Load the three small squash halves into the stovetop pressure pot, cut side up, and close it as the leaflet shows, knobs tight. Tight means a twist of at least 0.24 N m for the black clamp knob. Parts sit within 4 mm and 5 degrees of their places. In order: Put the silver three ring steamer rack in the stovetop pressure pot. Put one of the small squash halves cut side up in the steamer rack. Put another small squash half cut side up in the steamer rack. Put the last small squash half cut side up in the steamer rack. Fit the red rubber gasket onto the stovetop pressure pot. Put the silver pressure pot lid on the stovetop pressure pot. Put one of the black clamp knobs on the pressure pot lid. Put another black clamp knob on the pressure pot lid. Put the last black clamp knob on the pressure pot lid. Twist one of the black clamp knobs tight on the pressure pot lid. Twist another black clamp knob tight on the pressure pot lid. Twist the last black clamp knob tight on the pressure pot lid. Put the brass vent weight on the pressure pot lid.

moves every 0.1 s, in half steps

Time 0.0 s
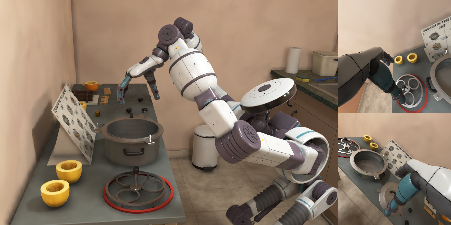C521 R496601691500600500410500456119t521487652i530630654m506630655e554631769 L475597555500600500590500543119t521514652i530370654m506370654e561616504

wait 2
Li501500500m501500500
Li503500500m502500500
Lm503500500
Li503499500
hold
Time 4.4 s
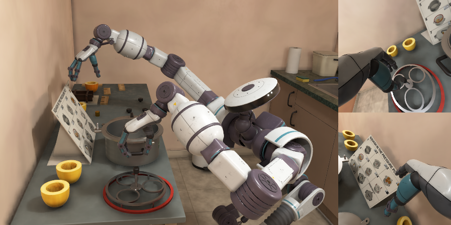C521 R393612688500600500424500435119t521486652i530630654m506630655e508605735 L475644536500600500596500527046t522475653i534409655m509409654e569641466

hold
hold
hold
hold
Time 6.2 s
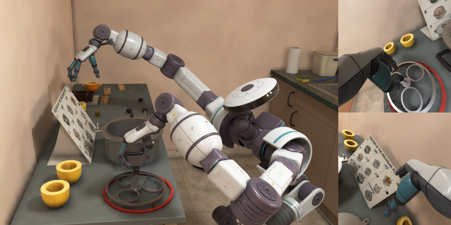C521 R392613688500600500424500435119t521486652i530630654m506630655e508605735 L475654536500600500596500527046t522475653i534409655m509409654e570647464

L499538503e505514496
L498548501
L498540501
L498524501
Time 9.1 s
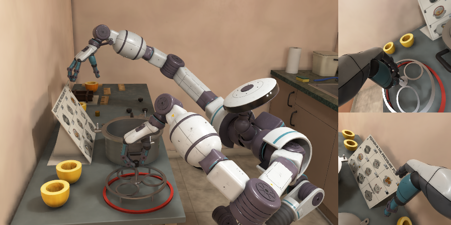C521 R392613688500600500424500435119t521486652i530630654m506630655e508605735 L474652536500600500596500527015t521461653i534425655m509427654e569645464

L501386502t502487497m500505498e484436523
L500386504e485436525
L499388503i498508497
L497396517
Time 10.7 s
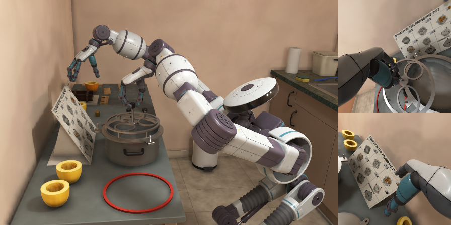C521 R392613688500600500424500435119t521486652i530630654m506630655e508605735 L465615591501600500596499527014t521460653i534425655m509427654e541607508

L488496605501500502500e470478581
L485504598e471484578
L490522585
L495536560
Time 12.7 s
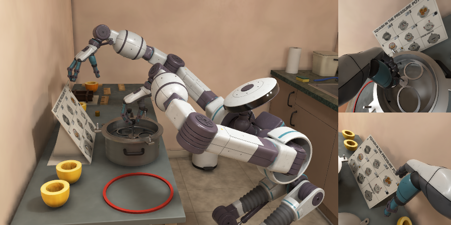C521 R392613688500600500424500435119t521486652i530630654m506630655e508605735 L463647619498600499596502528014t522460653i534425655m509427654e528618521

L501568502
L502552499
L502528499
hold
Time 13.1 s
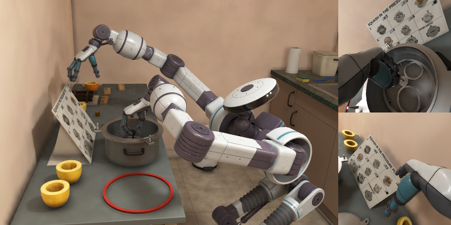C521 R392613688500600500424500435119t521486652i530630654m506630655e508605735 L463659619499600499596502528014t522460653i534425655m509427654e526624519

L500498500
hold
hold
L500500500498498501500
L499502503
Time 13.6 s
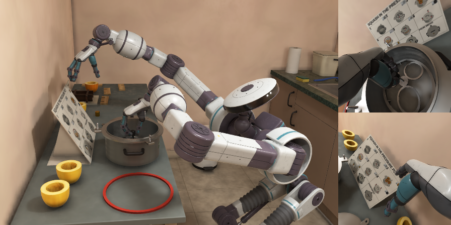C521 R392613688500600500424500435119t521486652i530630654m506630655e508605735 L463660619498600498596502529014t522460653i534425655m509427654e526624520

L499504503
L501504502
L500502500
L500502500
hold
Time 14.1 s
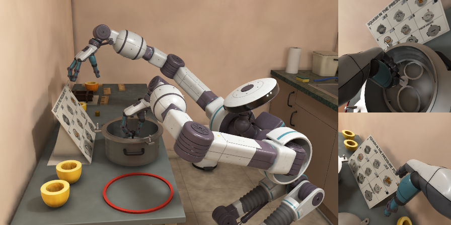C521 R392613688500600500424500435119t521486652i530630654m506630655e508605735 L462660619498600498596502529014t522460653i534424655m509427654e526625520

hold
L500504500t501494498i499505498m500502499
Lt500501500i500501500m500501500
Li500499500m500499500
L500502500i500499500m500499500
L500500500t500501500i500499500m500498500
L500498500i500499500
Lt500505500i500495500m500494500
L500498500t500508500i499492500m500491500
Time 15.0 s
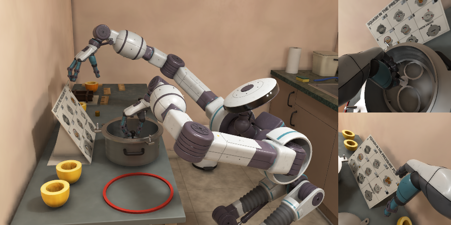C521 R392613688500600500424500435119t521486652i530630654m506630655e508605735 L462660619498600498596502529023t521465653i534420655m509422654e526625520

Li499492500m500490501
hold
hold
L500476500m500499500e506478504
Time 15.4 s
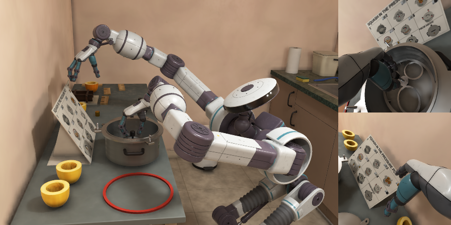C521 R392613688500600500424500435119t521486652i530630654m506630655e508605735 L462660619498600498596502529036t521470653i534414655m509414655e526625520

L499448498
L490420489500504500500t500503500i500497500m500496500
L476412474500508500500t500507500i500493500m500493500
L454422451500514500500t500510500i500490500m500490500
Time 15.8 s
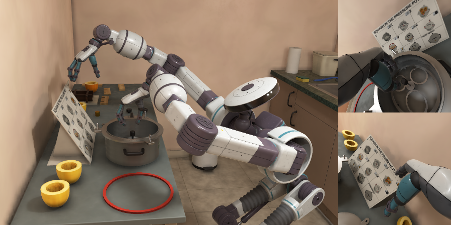C521 R392613688500600500424500435119t521486652i530630654m506630655e508605735 L459643616498600498597502525045t521475653i534409655m509409655e529618520

L438444435500520500500t500511500i500489500m500489500e519496462
L431458425502524499500t500511500i500489500m500489500e516508459
L430460423502526499500t500512500i500489500m500489500e516512459
L430462423502526499500t500512500i500489500m500489500
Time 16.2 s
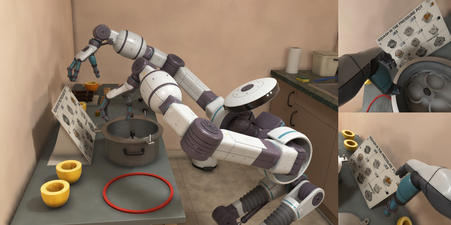C521 R392613688500600500424500435119t521486652i530630654m506630655e508605735 L445634600499600498600501508073t521488653i534395655m509395655e532619513

L429464421503524501500t500512500i500489500m500489500
L431468420503524501500t500512500i500489500m500489500
L430468418500524500500t500511500i500489500m500489500e505512487
L428468419500524500500t500511500i500490500m500488500e498504501
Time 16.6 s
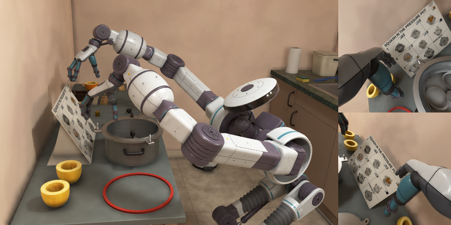C521 R392613688500600500424500435119t521486652i530630654m506630655e508605735 L432628585500600499600500492098t521501653i534383655m509383655e533622509

L427474422501524502500t500511499i500489499m500488500e493504508
L431498425501522502500t501509498i500491498m500490499e488514508
L435528429501522502500e487530502
L445564442501518502500e489546490
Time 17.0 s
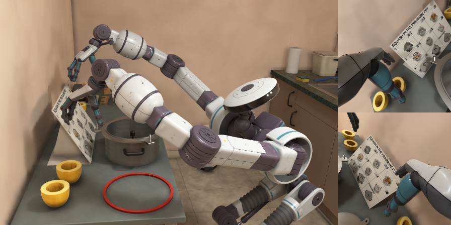C521 R392613688500600500424500435119t521486652i530630654m506630655e508605735 L416628567500600500596500473119t522513652i534371653m509370654e531625511

L457586452499514503500t500501500i500499500m500499500
L464598457498512501500
L466596461500512500500
L466596461500512500500
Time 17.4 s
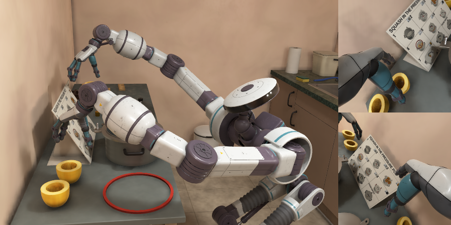C521 R392613688500600500424500435119t521486652i530630654m506630655e508605735 L409649558500600500593500464119t522514652i534370654m509369654e529637508

L467592463501512502500e495552489
L475576472e496540491
L487556482500504500500e500528491
L495530494
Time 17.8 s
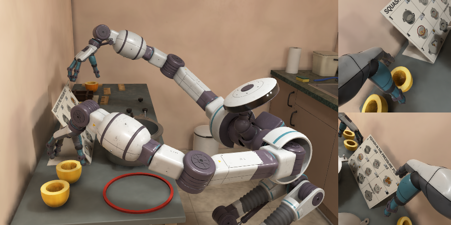C521 R392613687500600500424500435119t521486652i530630654m506630655e508605735 L405662553500600500591500459119t522514652i534370654m509369654e528647506

hold
hold
hold
hold
hold
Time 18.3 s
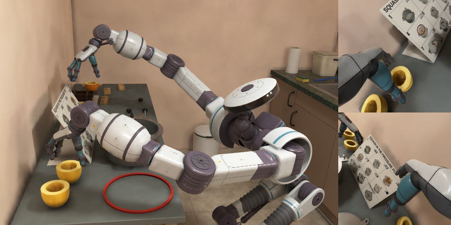C521 R392613688500600500424500435119t521486652i530630654m506630655e508605735 L404663552500600500591500459119t522514652i534370654m509369654e528647506

hold
hold
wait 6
L501520502
L501540502
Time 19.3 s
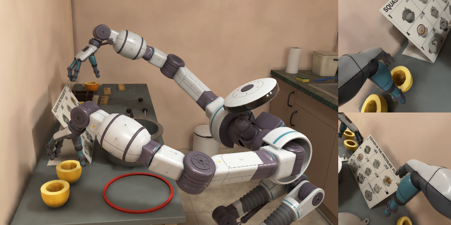C521 R392613688500600500424500435119t521486652i530630654m506630655e508605735 L404665553500600500591500459119t522514652i534370654m509369654e528648505

L501550502
L501544502
L500526500
hold
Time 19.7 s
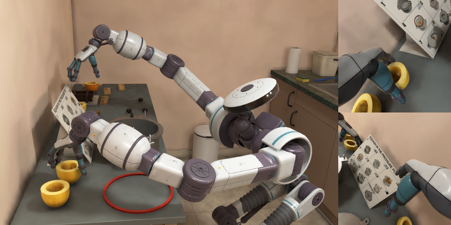C521 R392613688500600500424500435119t521486652i530630654m506630655e508605735 L405673553500600500591500459119t522514652i534370654m509369654e529653504

L500500500
hold
hold
L500500500
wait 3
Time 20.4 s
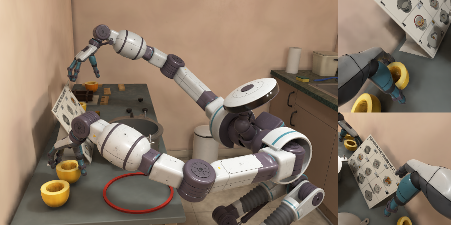C521 R392613688500600500424500435119t521486652i530630654m506630655e508605735 L405673553500600500591500459119t522514652i534370654m509369654e529654504

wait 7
Lt500493501i500506501m500503500
Lt500489501i500509501m500507500
Lt500487501i500511501m500510500
Lt499489500i500510500m500511500
Lt499489500i500510500m500511500
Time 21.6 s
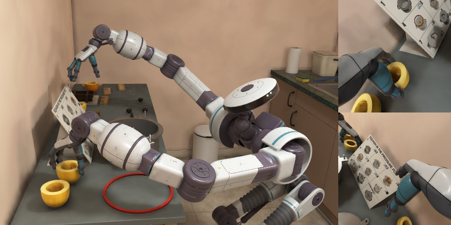C521 R392613688500600500424500435119t521486652i530630654m506630655e508605735 L405673553500600500591500459099t522500653i534382655m509379654e529654504

Lt500494500i500510500m500511500
Lt500494500i500501500m500501500
Lt501481500i499506500m500505500
Lt502467499i499512501m500511500
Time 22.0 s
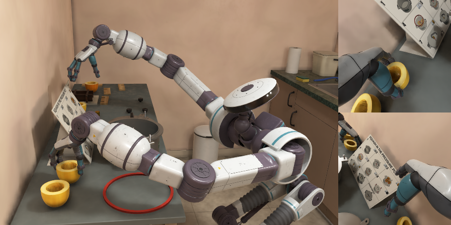C521 R392613688500600500424500435119t521486652i530630654m506630655e508605735 L404674553500600500591500459091t521497653i534386655m509385654e529654504

Lt502461497i499518501m499516499
hold
Lt502463496i498520500m500518498
L500490500
L500470500
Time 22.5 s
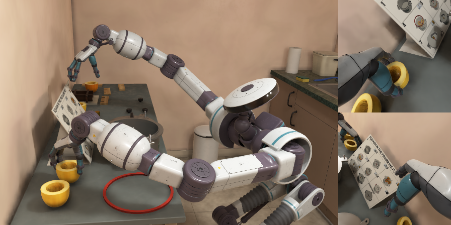C521 R392613688500600500424500435119t521486652i530630654m506630655e508605735 L404673553500600500591500459088t521494653i534386655m509385654e528653504

L503440501
L508410503e497446517
L514394511e502436517
L525396524e504440513
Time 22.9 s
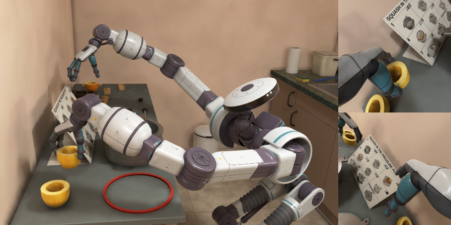C521 R392613688500600500424500435119t521486652i530630654m506630655e508605735 L406657554500600500591500459088t521494653i534385655m509386654e528644507

L537412535498502501500e505454506
L548420548e509458500
L556428557500504500500e510464497
L565438562e512470492
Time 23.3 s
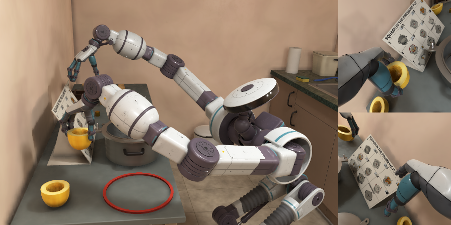C521 R392613688500600500424500435119t521486652i530630654m506630655e508605735 L415640563499600499590500457088t521493653i534385655m509386654e530635507

Re500504500 L570448566502504499500e513474489
L570464568e511484490
L571476570502504499500e507488492
L577490572499504498500e507492492
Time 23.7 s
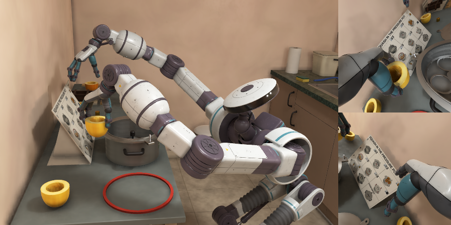C521 R392613688500600500424500435119t521486652i530630654m506630655e507606735 L430632578499600500589501455088t521493653i534385655m509386654e532631504

L578496575499504498500e505494496
L577498578502506499500e505496496
L576506575e500498500
L571512570501504497500
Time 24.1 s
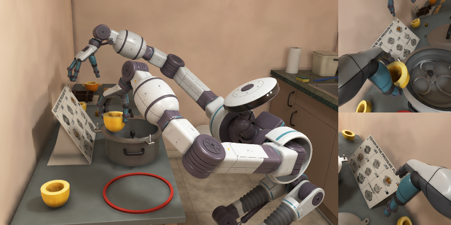C521 R392613688500600500424500435119t521486652i530630654m506630655e508605735 L447633596499600499588501452088t521493653i534385655m509386654e534630503

L563526561501504497500
L545544543
L526558523e500528487
L511556508e500530487
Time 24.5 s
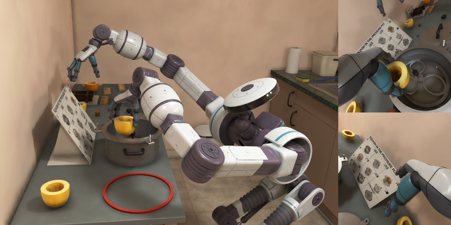C521 R392613688500600500424500435119t521486652i530630654m506630655e508605735 L456643604499600499587500451088t521493653i534385655m509386654e533634502

L503542501e501524488
L500520500e500512496
Le501504497
hold
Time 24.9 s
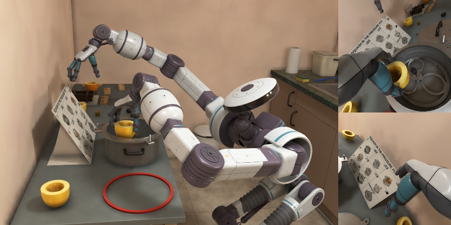C521 R392613688500600500424500435119t521486652i530630654m506630655e508605735 L456647604500600500587500451088t521493653i534385655m509386654e533637501

hold
Lt504464496i497521500
hold
hold
L501514497
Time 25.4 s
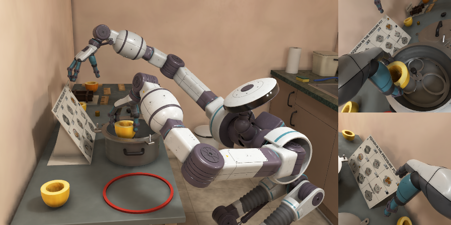C521 R392613688500600500424500435119t521486652i530630654m506630655e508605735 L456647604500600500587500451088t522494653i534385654m508386654e533637501

L500530496
L502548495
L503556496e504530485
L501560497e504534485
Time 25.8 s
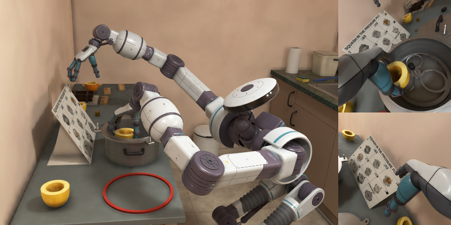C521 R392613688500600500424500435119t521486652i530630654m506630655e507605735 L456658603500600500587500451088t522494653i534385654m508386654e534643498

L502556499e503532488
L501542502e501526493
L501530502t501463496e502516495
L500520500e501510497
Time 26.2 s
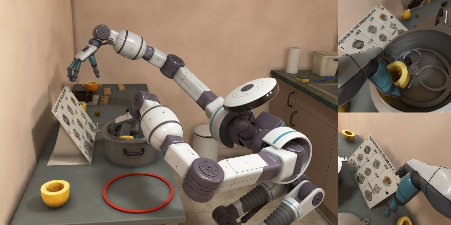C521 R392613688500600500424500435119t521486652i530630654m506630655e508605735 L456667603500600500587500451088t522494653i534385654m508386654e534648496

L502518499e502510495
hold
L500502500
hold
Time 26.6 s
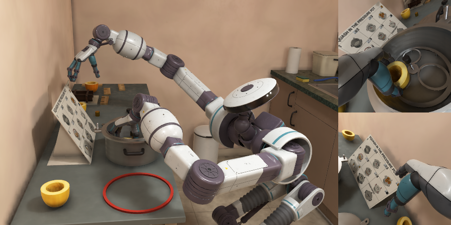C521 R392613688500600500424500435119t521486652i530630654m506630655e507605735 L456669603500600500587500451088t521494653i534385655m508386654e534650496

hold
L500500500t501472498i498516501m501512500
L500502500t500491500i499505500m500504500
L500500500t500501500i500499500m500499500
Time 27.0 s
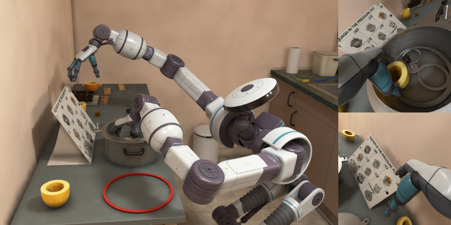C521 R392613688500600500424500435119t521486652i530630654m506630655e507605735 L456669603500600500587500451088t521494653i534385655m508386654e534650496

L500498500
L500496500i500499500m500499500
Lt500500501
Lt500502500i500497500m500497500
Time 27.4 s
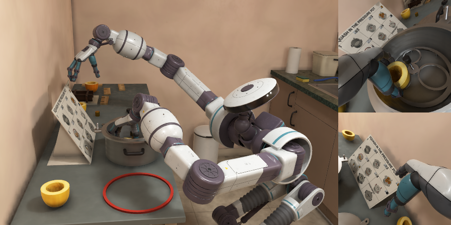C521 R392613688500600500424500435119t521486652i530630654m506630655e507605735 L456668603500600500587500451093t521497654i534383654m508384654e534650496

Lt500508500i500494500m500493500
Lt500511499i499495501m501490500
Lt500508499i500495500m501494500
Lt500503500i500499500m501499500
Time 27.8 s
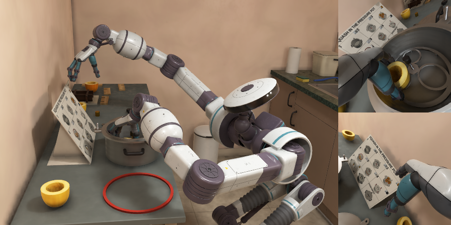C521 R392613688500600500424500435119t521486652i530630654m506630655e507605735 L456668603500600500587500451110t521506653i533376655m509375654e534650496

Lm500502500
Ri502500500m501500500 Li500502500m500502500
Ri503500500m502500500
Ri503500500m503500500
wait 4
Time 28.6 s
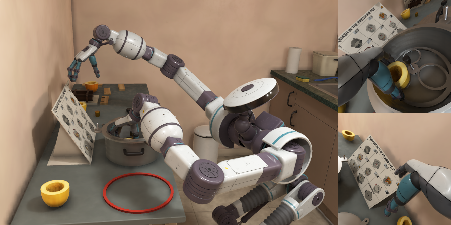C521 R392613688500600500424500435119t521486652i533629654m509630655e507605735 L456668603500600500587500451108t521506653i534378655m509377654e534650496

R491498518500504500500 L500478500
R481496538500508500500 L499452498
R469500564500514500500 L499424498
R462508578500518500500 L499410494e502444513
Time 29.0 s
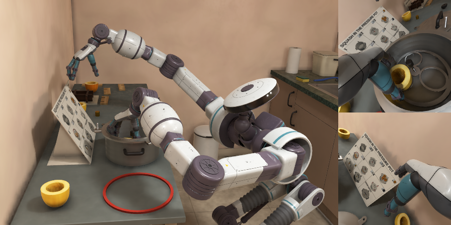C521 R388612695500600500421500439119t521486652i533629654m509630655e506605733 L456660603500600500587500451108t521506653i534378655m509377654e534645497

R458526584500518500500 L504406480500496500500e509442505
R461544581503518501500 L511412464500490500500e520444490
R464562573503516501500 L519424442500484500500
R469572564501514502500 L524436424500480500500
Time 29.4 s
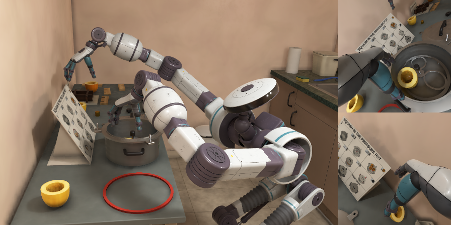C521 R380621712501600500414501450119t521486652i533629654m509630655e503609733 L458641596500600500590500457108t521506653i534378655m509377654e538634495

R470576563501514502500 L523446414500478500500
R472578562501514502500 L524452411500478500500
R471576560501514502500 L524454411499478498500e550470456
R470578559500514500500 L526458410499476498500
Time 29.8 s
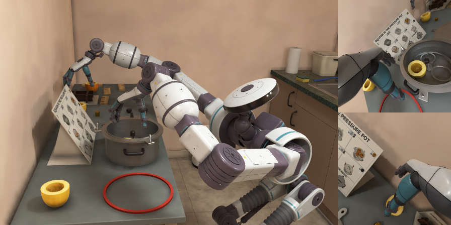C521 R374635723500600500409500458119t521486652i533629654m509630655e502616737 L463632580499600500595501470108t521506653i534378655m509377654e548629486

R470578559500512500500 L527458407498476501500
R470582561503512501500 L526468406499476498500
R469580559503514501500 L526472406499476498500
R473576555501514502500 L526478406499476498500e556486460
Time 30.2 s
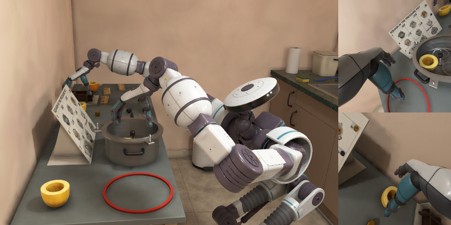C521 R367654737501600500405501468119t521486652i533629654m509630655e499623737 L470623558500600500599500490108t521506653i534378655m509377654e559626477

R481560543501510502500 L528482402498476501500
R487540528501506502500 L531486399498474501500
R494518510 L531492399500474500500
L527498403499476498500e554502465
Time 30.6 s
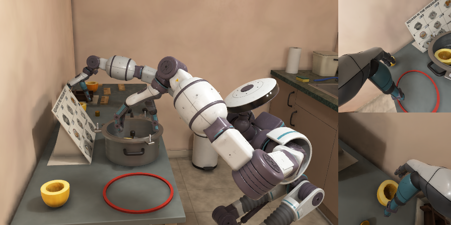C521 R363663743500600500404500473119t521486652i533629654m509630655e497628736 L476620540499600500600501506108t521506653i534378655m509377654e572626468

R500500500 L520502426499482498500
L512500452497488499500
L505502478497492499500
hold
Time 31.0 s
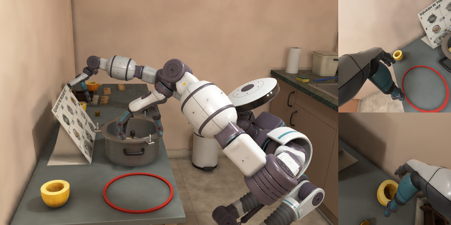C521 R363663744500600500404500473119t521486652i533629654m509630655e497628737 L480620525500600500598500519108t521506653i534378655m509377654e578627464

L498500501500500500500
L500500500
hold
hold
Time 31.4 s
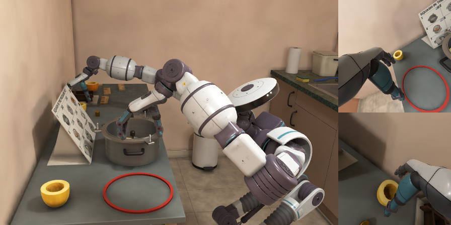C521 R363663743500600500404500473119t521486652i533629654m509630655e497628737 L480620525500600500598500519108t521506653i534378655m509377654e578627464

R503522501
R504544503
R504552505
R501544502
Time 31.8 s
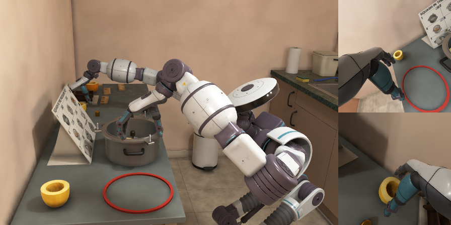C521 R364671744500600500404500473119t521486652i533629654m509630655e499630740 L480620525500600500598500519108t521506653i534378655m509377654e578627464

R500526500
hold
hold
R500500500
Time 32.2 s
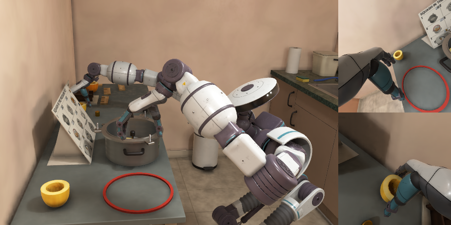C521 R364674744500600500404500473119t521486652i533629654m509630655e499632741 L480620525500600500598500519108t521506653i534378655m509377654e578627464

hold
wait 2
Rt500501500i500496501m500498500
Rt500505501i500492501m500495500
Rt500508501i500489501m500492500
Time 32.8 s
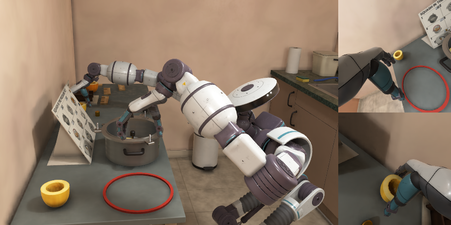C521 R364674744500600500404500473119t521488652i533625655m509628654e499632741 L480620525500600500598500519108t521506653i534378655m509377654e578627464

Rt500510501i501489500m500490500
Rt500511501i501490500m500489500
Rt500511500i500490500m500489500
Rt500511500i500496500m500489500
